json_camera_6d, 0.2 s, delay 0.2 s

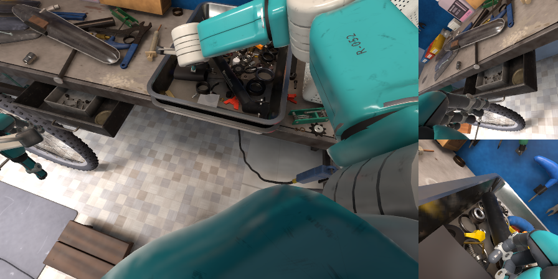R -34 -207 474, -9 25 96, 27 -92 27, 18, tips 10 12 72, 10 50 73, 4 29 49, -7 27 42, -14 26 39. L -242 16 249, 0 48 88, 49 77 -42, 63, tips 10 8 81, 14 -69 82, 3 -70 83, -8 -70 80, -19 -69 68. Camera 379, 0 -48 -88
{"right": {"position": [-0.034, -0.207, 0.474], "rotation": [-0.957, -0.289, -0.018, 0.274, -0.924, 0.266], "gripper": 0.018, "thumb": [0.010, 0.012, 0.072], "index": [0.010, 0.050, 0.073], "middle": [0.004, 0.029, 0.049], "ring": [-0.007, 0.027, 0.042], "little": [-0.014, 0.026, 0.039]}, "left": {"position": [-0.242, 0.016, 0.249], "rotation": [0.873, -0.427, 0.235, 0.487, 0.768, -0.417], "gripper": 0.063, "thumb": [0.010, 0.008, 0.081], "index": [0.014, -0.069, 0.082], "middle": [0.003, -0.070, 0.083], "ring": [-0.008, -0.070, 0.080], "little": [-0.019, -0.069, 0.068]}}

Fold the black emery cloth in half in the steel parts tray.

{"right": {"position": [-0.035, -0.208, 0.469], "rotation": [-0.953, -0.291, -0.079, 0.270, -0.939, 0.212], "gripper": 0.029, "thumb": [0.010, 0.003, 0.072], "index": [0.010, 0.059, 0.073], "middle": [0.004, 0.029, 0.049], "ring": [-0.007, 0.027, 0.043], "little": [-0.014, 0.026, 0.038]}, "left": {"position": [-0.242, 0.016, 0.249], "rotation": [0.874, -0.426, 0.235, 0.487, 0.767, -0.418], "gripper": 0.063, "thumb": [0.010, 0.008, 0.081], "index": [0.014, -0.069, 0.082], "middle": [0.003, -0.070, 0.083], "ring": [-0.008, -0.070, 0.080], "little": [-0.019, -0.069, 0.068]}}
